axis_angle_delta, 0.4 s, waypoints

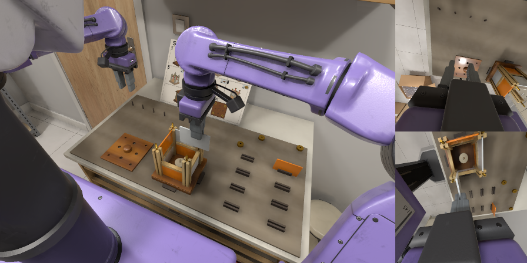R 370 -5 261, 0 -1 -100, 100 -2 0, 2. L 521 342 216, 0 0 -100, 0 -100 0, 32. Base. Camera 39 -136 626, 65 26 -71, 40 -92 3

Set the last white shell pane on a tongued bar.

right position: -2.2 6.1 -2.5; rotation: 0.59 0.17 0.79 1.0; gripper: 0.0
left position: 0.0 -0.1 0.0; rotation: -0.78 -0.58 0.24 0.1
base: 0.0 0.0 0.0
